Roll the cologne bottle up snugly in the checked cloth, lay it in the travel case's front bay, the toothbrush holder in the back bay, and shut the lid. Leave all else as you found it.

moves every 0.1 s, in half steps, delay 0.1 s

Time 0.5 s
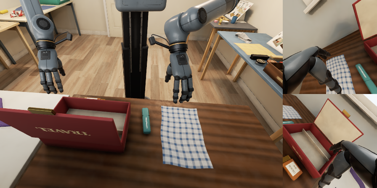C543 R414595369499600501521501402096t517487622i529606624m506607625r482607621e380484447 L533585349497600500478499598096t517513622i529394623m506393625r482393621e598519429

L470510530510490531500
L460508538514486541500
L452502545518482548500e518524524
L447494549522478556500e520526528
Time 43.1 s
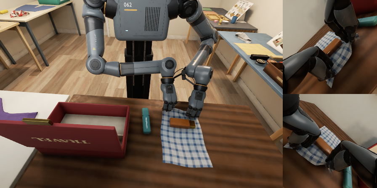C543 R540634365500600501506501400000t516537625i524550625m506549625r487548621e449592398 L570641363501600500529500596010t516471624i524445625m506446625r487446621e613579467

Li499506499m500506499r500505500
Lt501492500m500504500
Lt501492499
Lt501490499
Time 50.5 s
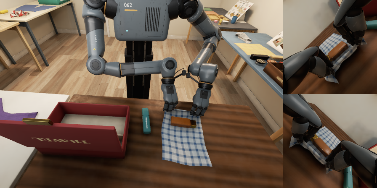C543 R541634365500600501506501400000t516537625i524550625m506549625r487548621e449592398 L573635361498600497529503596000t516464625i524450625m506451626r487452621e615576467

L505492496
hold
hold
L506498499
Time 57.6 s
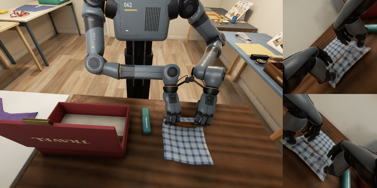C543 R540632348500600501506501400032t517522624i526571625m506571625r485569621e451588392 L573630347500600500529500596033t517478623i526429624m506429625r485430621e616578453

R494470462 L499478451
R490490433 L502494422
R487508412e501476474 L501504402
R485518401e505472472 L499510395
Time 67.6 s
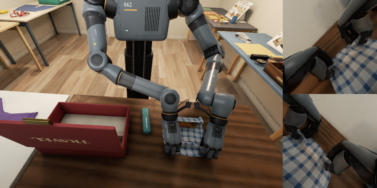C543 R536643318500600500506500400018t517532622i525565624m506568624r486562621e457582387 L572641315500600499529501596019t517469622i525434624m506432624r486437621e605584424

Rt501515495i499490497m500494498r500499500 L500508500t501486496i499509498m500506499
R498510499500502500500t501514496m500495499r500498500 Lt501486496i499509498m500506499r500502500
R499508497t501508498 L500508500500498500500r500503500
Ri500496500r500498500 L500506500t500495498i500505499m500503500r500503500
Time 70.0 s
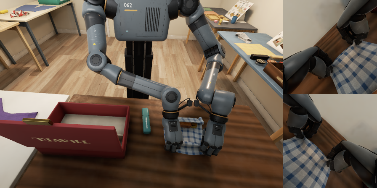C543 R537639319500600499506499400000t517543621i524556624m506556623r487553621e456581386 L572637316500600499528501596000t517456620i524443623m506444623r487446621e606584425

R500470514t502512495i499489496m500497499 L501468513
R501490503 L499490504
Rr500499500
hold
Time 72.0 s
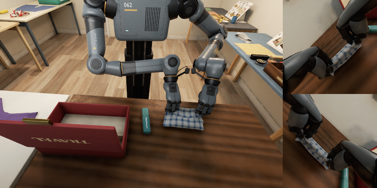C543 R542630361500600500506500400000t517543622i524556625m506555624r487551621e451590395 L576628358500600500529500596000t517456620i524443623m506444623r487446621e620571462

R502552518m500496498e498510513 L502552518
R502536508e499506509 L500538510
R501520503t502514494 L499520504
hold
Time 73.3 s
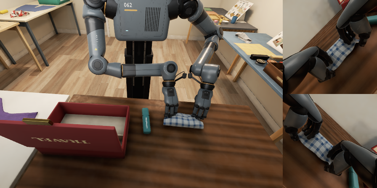C543 R543639365500600501506501400041t517520624i526576626m506579625r485579623e451592398 L577637363500600501529499596035t517478624i526427625m506426624r485427622e617574467

R499494504m500509499r499507499 L501492506t500507500m500489500
R498480506t500496500m500506499 L498478506m500492500
R499464504 L501462506m500499500r500499500
R506448499i500501500m500499500 L514448507m500504500
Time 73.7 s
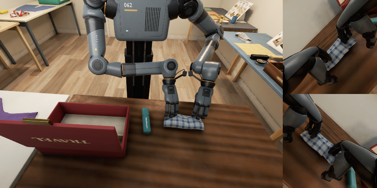C543 R543636367500600501506501400069t517505623i527588625m506592624r484589621e451592398 L577634364500600500529499596058t517489624i527417624m506411624r484417621e618572469

R514440493500504500500m500497500 L529440510m500505500
R533454469502510501500e548480482 L555444508
R550472447502516501500e567472480 L575456507
R553486439502518501500e570466479 L582464505m500501500
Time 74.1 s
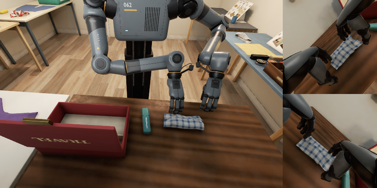C543 R548625362500600501501501400068t517504624i527589625m506589624r484589621e457590396 L586622366500600500529500596056t517489624i527417624m506416624r484417621e623561471

R547492445502516501500e559458470 L573468503500498500500
R535494459500512500500e541456468 L554476503
R521494473499508497500e525464474 L532484502
R509498487499504497500e510480485 L516492501
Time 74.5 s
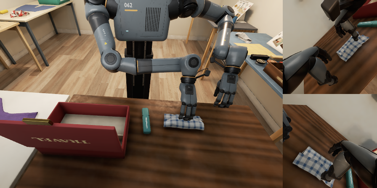C543 R557624351499600502490502401068t517504624i527589625m506589624r484589621e470582390 L600616367500600500528500596056t517490624i527417624m506417624r484417621e625550475

hold
hold
hold
hold
R505508513507498500500e501494496
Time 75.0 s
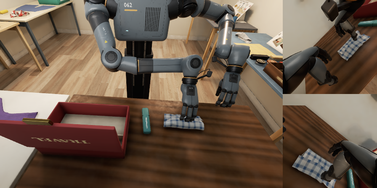C543 R558624350500600502489502401068t517504624i527589625m506589624r484589621e471579388 L601615367500600500528500596056t517490624i527417624m506417624r484417621e626548476

R513516528513494499500e502488489
R515522532516492498500e502486489
R513526528516494498500e502486489
R507530519510496500500e502484487
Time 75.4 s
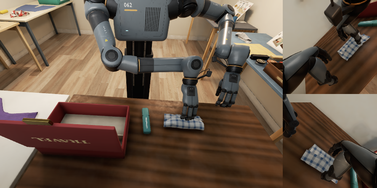C543 R560627356501599511493511401068t517504624i527589625m506589624r484589621e471577387 L601615367500600500528500596056t517490624i527417624m506417624r484417621e626548476

R501532513e501486488
R502520516e501488491
R501508523e502492494
R502500526e502492494
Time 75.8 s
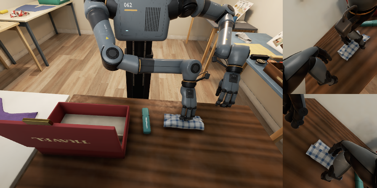C543 R561633360501599514494514401068t517504624i527589625m506589624r484589621e472574385 L601615367500600500528499596056t517490624i527417624m506417624r484417621e626548476

R501500527e503492495 L499498502
R503502528e505492496
R504502527e505492496
R502504526e505492496 L500500500
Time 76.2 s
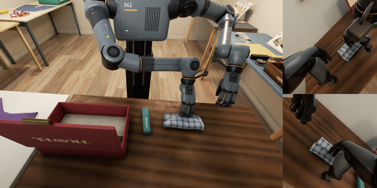C543 R562633366501599514494514401068t517504624i527589625m506589624r484589621e472572383 L601615367500600500528500596056t517490624i527417624m506417624r484417621e625548476

R501504523e504494498
R503502514e504494498
Re501498498
hold
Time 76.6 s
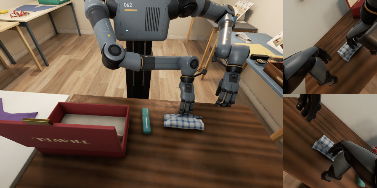C543 R562634370501599514494514401068t517504624i527589625m506589624r484589621e473571383 L601615367500600500528500596056t517490624i527417624m506417624r484417621e625548476

hold
hold
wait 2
R497484501e498482489 L497506493503498499500
R491468499e491468477 L493510486508496498500
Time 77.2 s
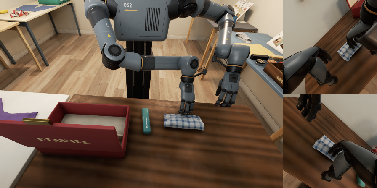C543 R562634370501599514494514401068t517504624i527589625m506589624r484589621e473571383 L601615367500600500528500596056t517490624i527417624m506417624r484417621e625548476

R469464489e469472471 L490516476514494497500
R444470479500498500500e444486472 L484522470515492496500
R427480472e426492474 L471528468512494496500
R417492473500496500500e418494478 L457530471509496497500
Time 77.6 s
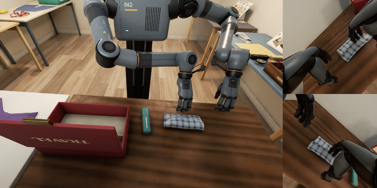C543 R556627367501599514494514401068t517504624i527589625m506589624r484589621e467566377 L599619363502600510524490597056t517490624i527417624m506417624r484417621e628550466

R421504478500494500500e418494485 L454528479
R431514484502494501500 L457524485
R450516492502496501500 L468520490
R469512496 L480512494
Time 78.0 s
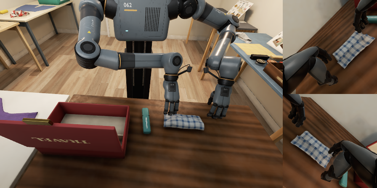C543 R539627363501599514498514401068t517504624i527589625m506589624r484589621e449565374 L590625357503599514522486597056t517490624i527417624m506417624r484417621e627558457

R485506497 L491506496
hold
hold
hold
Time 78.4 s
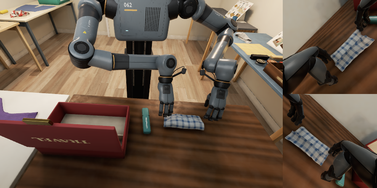C543 R535629362500599514499514401068t517504624i527589625m506589624r484589621e445565374 L587627357503599514522486597056t517490624i527417624m506417624r484417621e626561456

hold
R496516495500496500500 L499516497500504500500
R492534490500492500500 L500532493500506500500
R492542490500492500500 L500538493500506500500
R496538495500494500500 L499536494500506500500
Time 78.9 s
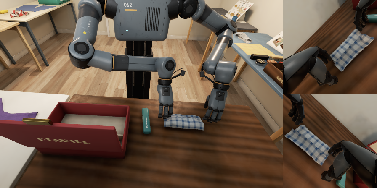C543 R534632361500599514502514401068t517504624i527589625m506589624r484589621e444566375 L587630356503599514524486596056t517490624i527417624m506417624r484417621e625563455

R499530502e503504502 L500532500
R499524509 L501526506
R503514514 L499516512
R504504519 L500506517
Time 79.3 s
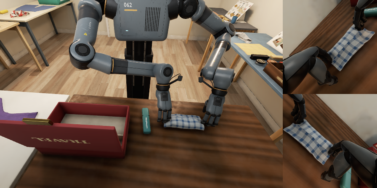C543 R533639361499599514504514401068t517504624i527589625m506589624r484589621e444567376 L587637355504599514527486595056t517490624i527417624m506417624r484417621e624566454

R504500522 L501500520
R504500522 L498498521
R504498522 L498498521
R504498522 L498498521
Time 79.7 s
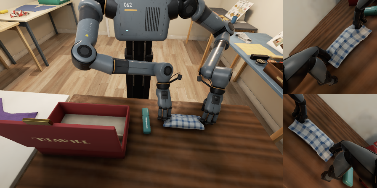C543 R534640365499599514504514401068t517504624i527589625m506589624r484589621e445569376 L587638359504599513527486595056t517490624i527417624m506417624r484417621e624565457

R505496521 L497496519
R507496519 L497496519
R507494519 L497496519
R508494517 L499496516
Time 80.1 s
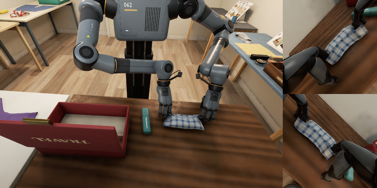C543 R535639370499599514504514401068t517504624i527589625m506589624r484589621e446570377 L586637364504599513527486595056t517490624i527417624m506417624r484417621e624563461

R505496511 L499496509
L498498503
hold
hold
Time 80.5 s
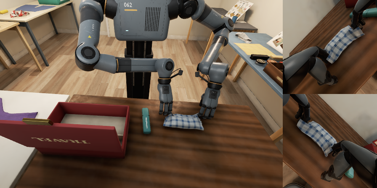C543 R537639372499599514504514401068t517504624i527589625m506589624r484589621e448571378 L586637366504599513527486595056t517490624i527417624m506417624r484417621e625562463

R500500500
hold
R505494506497498501500 L498494506497502501500
R512486511493496500500 L492486512494504501500
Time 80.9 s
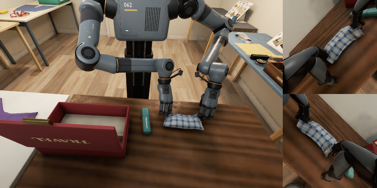C543 R537639372499599514504514401068t517504624i527589625m506589624r484589621e448571378 L586637366504599513527486595056t517490624i527417624m506417624r484417621e625562463

R516484516491494499500e518492495 L489482519492504502500
R514486522491496499500 L489484524491504503500
R514490526491498499500 L490490529491504503500
R514494529491500499500 L493496532491502503500
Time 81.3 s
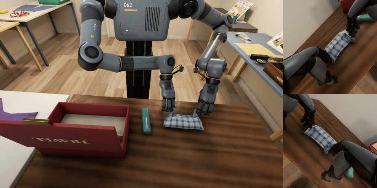C543 R540635376500600508507508401068t517504624i527589625m506589624r484589621e451570377 L584633370502600507530493595056t517490624i527417624m506417624r484417621e625559468

R510502531491500499500 L496502534493500503500
R506510531493500500500 L500510532494500501500
R504516529496500499500 L501514527494500501500
R502518526496500499500 L502518526496500502500
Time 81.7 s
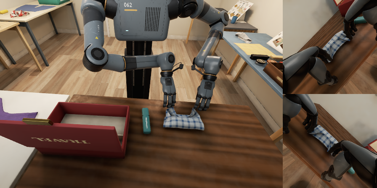C543 R542636382500600502508502400068t517504624i527589625m506589624r484589621e455572379 L583634377501600501531499595056t517490624i527417624m506417624r484417621e622557477

R503518521 L501520523
R502520518e511506505 L502520518
R502514511 L500514510
L499506504
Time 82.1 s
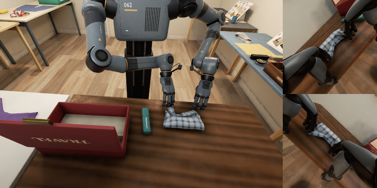C543 R543641387500600500508500400068t517504624i527589625m506589624r484589621e457575381 L584639381500600500531500595056t517490624i527417624m506417624r484417621e620557482

hold
hold
hold
hold
R498484499
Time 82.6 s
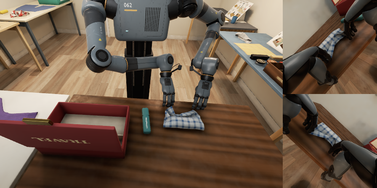C543 R543641387500600500508500400068t517504624i527589625m506589624r484589621e458575381 L584639382500600500531500595056t517490624i527417624m506417624r484417621e620558483

R495468497
R491458489
R490460479502500501500
R490472462e482478483
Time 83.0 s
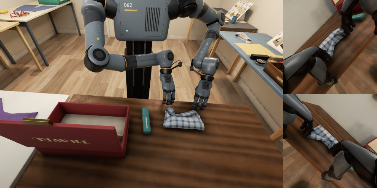C543 R541634385500600500508500400068t517504624i527589625m506589624r484589621e456573380 L584639382500600500531500595056t517490624i527417624m506417624r484417621e620558483

R490484450502500501500e480476484
R490492447504500501500e476480486
R490494447e476482489
R490494457
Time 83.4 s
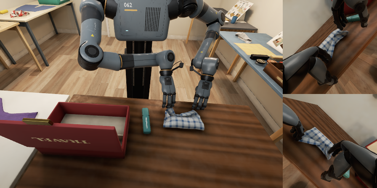C543 R539631375500600503508503400068t517504624i527589625m506589624r484589621e451569376 L584639382500600500531500595056t517490624i527417624m506417624r484417621e620558483

R494494469
R497498486502500501500
hold
R500500500
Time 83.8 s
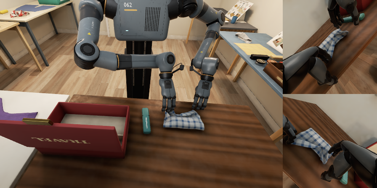C543 R538630369499600504508504400068t517504624i527589625m506589624r484589621e449567375 L584639382500600500531500595056t517490624i527417624m506417624r484417621e620558483

hold
hold
R500514500498500499500
R503530502496500499500
R505538503496500499500
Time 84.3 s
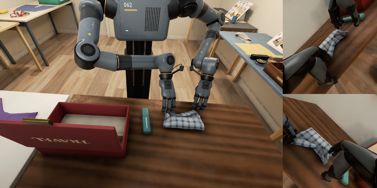C543 R538632369500600503508503400068t517504624i527589625m506589624r484589621e449567375 L584639382500600500531500595056t517490624i527417624m506417624r484417621e620558483

R506536502496500499500
R513526502
R521516502e522504503
R526508501e526500501
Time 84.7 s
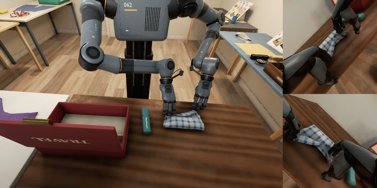C543 R540639370500600500508500400068t517504624i527589625m506589624r484589621e451570377 L584639382500600500531500595056t517490624i527417624m506417624r484417621e620558483

R529502500
R526498508498496499500
R520498516498492499500
R515500525500488500500
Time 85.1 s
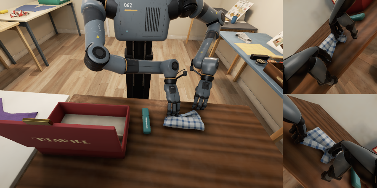C543 R546639371500600500510500400068t517504624i527589625m506589624r484589621e457571378 L584639382500600500531500595056t517490624i527417624m506417624r484417621e620558483

R510500528500488500500
R506502531500488500500
R501506530500488500500
R499506526500488500500
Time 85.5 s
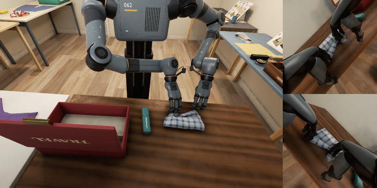C543 R548640377500600500519500402068t517504624i527589625m506589624r484589621e459571378 L584639382500600500531500595056t517490624i527417624m506417624r484417621e620558483

R498506525501490498500e498496499
R498508525501492498500
R498508521500494500500
R498504513
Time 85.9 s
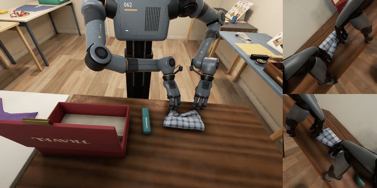C543 R548641382500600500526500403068t517504624i527589625m506589624r484589621e458571379 L584639382500600500531500595056t517490624i527417624m506417624r484417621e620558483

R499500504
hold
hold
R500480500 L500486500
R500460500 L500472500
